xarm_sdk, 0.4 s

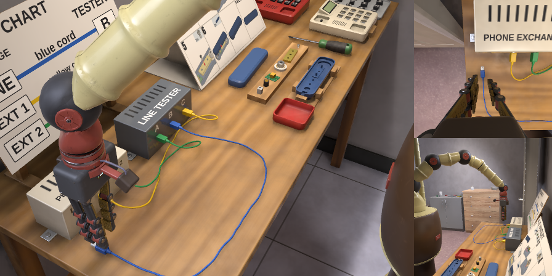R 636 403 72, 0 -1 -100, -2 -100 1, 24. Camera 254 766 716, 33 -68 -66, -90 -45 1
arm.set_servo_cartesian([636.0, 403.4, 71.7, 179.7, -0.1, -1.3])
arm.set_gripper_position(155)

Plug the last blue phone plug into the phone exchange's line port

arm.set_servo_cartesian([634.5, 406.5, 61.1, 179.9, 0.0, -1.2])
